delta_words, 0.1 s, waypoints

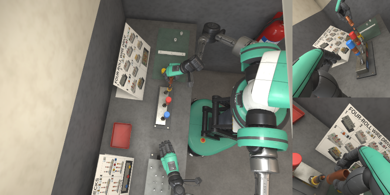R 94 1035 424, 0 100 0, -99 0 14, 17, tips 15 30 124, 25 59 125, 7 64 125, -10 43 56, -22 42 51. L 75 1074 19, -9 91 40, 20 41 -89, 96, tips 15 12 123, 21 -106 124, 4 -106 125, -13 -107 122, -28 -104 102. Base. Camera 1281, -5 96 29, 100 5 0

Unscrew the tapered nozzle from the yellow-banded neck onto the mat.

R right 9 away 37 ccw 1 close 15t504530488i497486495m499484492r500500500l500500500 L right 0 tipnear 1 B500500500
